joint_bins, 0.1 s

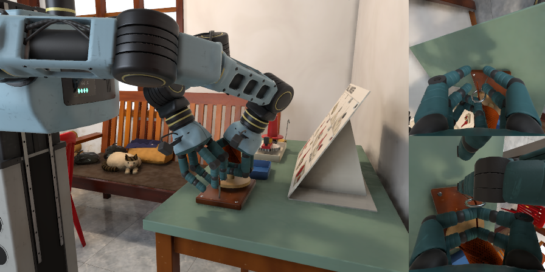R joints 91 -2 -108 58 -52 88 63, 412 56 70, -50 7 -87, -86 12 50, 0, tips 19 -5 108, 19 5 108, -19 5 108, -19 -4 108. L joints 98 13 -109 118 -118 81 -89, 403 -13 74, 47 2 -88, -83 35 -43, 19, tips 18 18 131, 19 -17 131, -19 -17 131, -19 17 131. Torso joints 651. Base. Camera 533 -606 304, -23 95 -21, 97 24 0

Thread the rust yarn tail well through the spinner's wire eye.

128 128 128 128 128 128 128 0 128 128 128 128 128 128 128 128 128 128 128 128 127 128 126 128 126 127 128 45 128 128 128 128 128 128 128 128 128 128 128 128 128 128 128 128
